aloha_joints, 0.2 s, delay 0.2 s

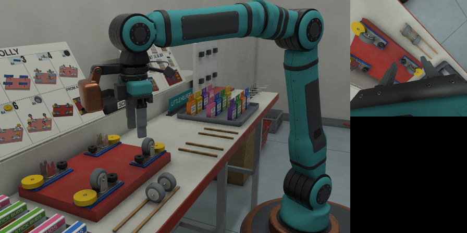R joints -56 8 85 0 86 5, 443 570 188, 1 0 -100, -78 62 -1, 62. Base. Camera 38 1196 447, 41 -86 -30, -90 -43 -2
[-0.983, 0.146, 1.483, -0.007, 1.504, 0.081, 0.57, 0.000, 0.000, 0.000]

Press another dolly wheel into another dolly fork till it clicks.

[-0.998, 0.056, 1.676, -0.006, 1.401, -0.239, 0.57, 0.000, 0.000, 0.000]
